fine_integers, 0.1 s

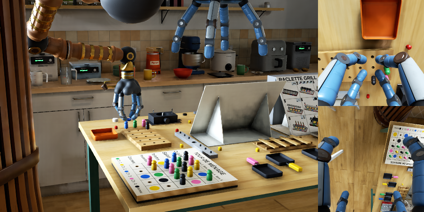R 580 92 477, 0 0 -100, 0 100 0, 195, tips 0 -110 179, 109 0 179, 0 109 179, -109 0 179. L 57 731 99, 0 -1 -100, -99 11 0, 37, tips 0 29 179, 28 0 179, 0 -28 179, -28 0 179. Camera 748 -871 551, -31 92 -23, 95 32 0
58010,9248,47717,3,-31405,33,19540,0,-10956,17894,10936,-11,17900,1,10936,17900,-10936,-11,17900,5723,73136,9931,20891,-23391,179,3737,0,2869,17856,2815,-1,17899,-4,-2828,17885,-2836,-13,17891

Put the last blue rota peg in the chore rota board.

58037,9215,47712,24,-31398,37,19540,0,-10956,17894,10935,-12,17900,0,10935,17900,-10935,-12,17900,3492,76385,9249,20926,-23404,6,3768,0,2887,17903,2849,-1,17914,-5,-2862,17900,-2824,-13,17916
